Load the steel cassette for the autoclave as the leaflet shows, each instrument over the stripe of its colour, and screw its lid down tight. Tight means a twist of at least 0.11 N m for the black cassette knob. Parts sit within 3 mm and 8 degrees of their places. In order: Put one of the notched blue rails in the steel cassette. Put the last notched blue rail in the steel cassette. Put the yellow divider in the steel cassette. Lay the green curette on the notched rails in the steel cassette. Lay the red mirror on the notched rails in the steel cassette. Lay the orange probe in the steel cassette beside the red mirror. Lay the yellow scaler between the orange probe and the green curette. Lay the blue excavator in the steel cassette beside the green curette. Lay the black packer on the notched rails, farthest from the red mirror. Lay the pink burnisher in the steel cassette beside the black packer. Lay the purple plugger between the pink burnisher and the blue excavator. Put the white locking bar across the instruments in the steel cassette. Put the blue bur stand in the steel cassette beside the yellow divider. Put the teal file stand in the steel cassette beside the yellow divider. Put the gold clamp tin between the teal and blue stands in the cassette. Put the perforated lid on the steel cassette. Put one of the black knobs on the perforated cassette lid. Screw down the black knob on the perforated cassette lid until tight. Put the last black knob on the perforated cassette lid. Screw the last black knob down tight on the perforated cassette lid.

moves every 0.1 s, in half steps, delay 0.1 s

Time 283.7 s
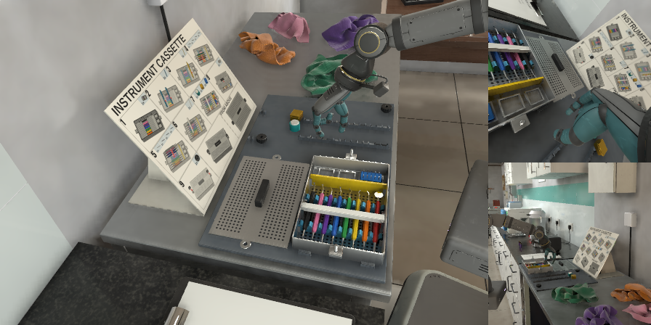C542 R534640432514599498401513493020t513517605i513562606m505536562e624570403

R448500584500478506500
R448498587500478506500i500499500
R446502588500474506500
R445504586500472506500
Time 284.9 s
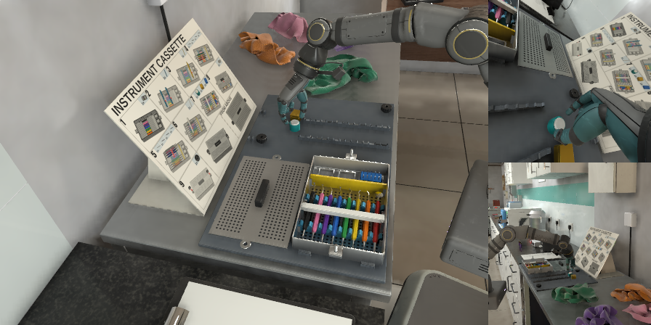C542 R516650459507600501408507461019t513517605i513561605m505536562e599589426

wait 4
R501502502
R501506502
R501508502
R501508502
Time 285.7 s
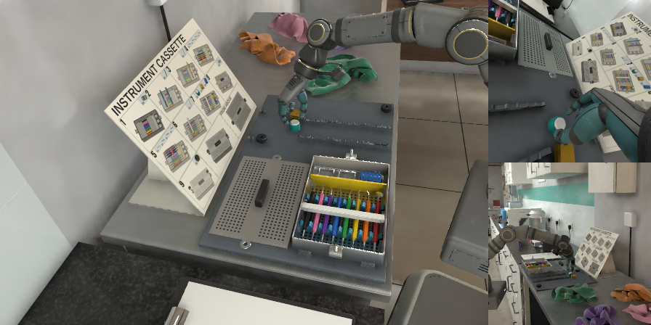C542 R516651459507600501408507461019t513517605i513561605m505536562e599589426

R501508502
R501508502
R501510502
R503510500
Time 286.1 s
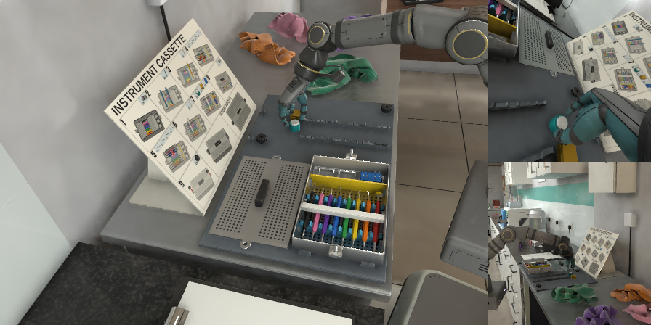C542 R516652459507600501408507461019t513517605i513561605m505536562e599589426

R502510499
R502510499
R500510500
R500508500
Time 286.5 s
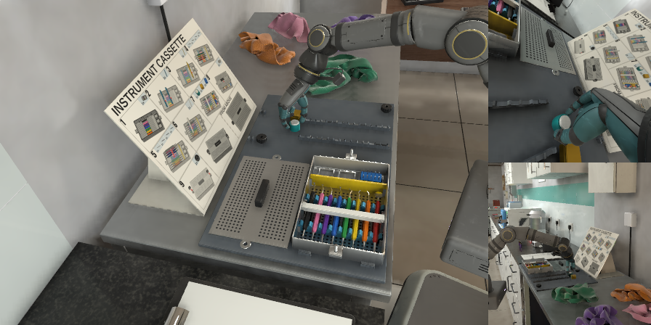C542 R517654459507600501408507461019t513517605i513561605m505536562e599589426

hold
hold
hold
Rt500505500i500495500
Rt500506500i500494500
